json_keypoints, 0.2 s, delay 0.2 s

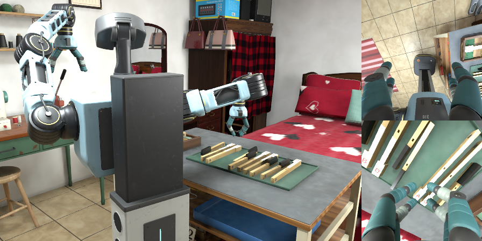R 205 -650 114, 0 0 -100, 60 80 0, 19, tips 19 -18 131, 19 18 131, -19 18 131, -19 -18 131. L 475 60 429, 0 0 -100, 0 -100 0, 112, tips 19 66 131, 19 -66 131, -19 -66 131, -19 66 131. Base. Camera -874 406 520, 81 -54 -23, -56 -83 0
{"right": {"points": [204.7, -649.8, 234.4, 193.2, -665.3, 114.4, 216.6, -633.9, 114.5], "thumb": [18.6, -17.6, 131.2], "index": [18.6, 17.8, 130.7], "middle": [-18.6, 17.6, 130.8], "ring": [-18.6, -17.9, 131.3]}, "left": {"points": [474.9, 59.8, 548.7, 474.7, -5.9, 428.7, 474.6, 125.8, 428.8], "thumb": [18.6, 66.1, 131.0], "index": [18.6, -66.1, 131.0], "middle": [-18.6, -66.1, 131.0], "ring": [-18.6, 66.1, 131.0]}, "base": [0.0, 0.0, 0.000]}

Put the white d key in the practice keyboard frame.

{"right": {"points": [145.4, -657.7, 220.8, 128.7, -668.4, 100.8, 161.6, -646.4, 100.8], "thumb": [18.6, -17.8, 131.3], "index": [18.6, 18.2, 130.8], "middle": [-18.6, 18.0, 130.9], "ring": [-18.6, -17.6, 130.8]}, "left": {"points": [474.6, 59.8, 548.7, 474.6, -6.1, 428.8, 474.6, 125.6, 428.7]}, "base": [0.1, 0.0, 0.000]}
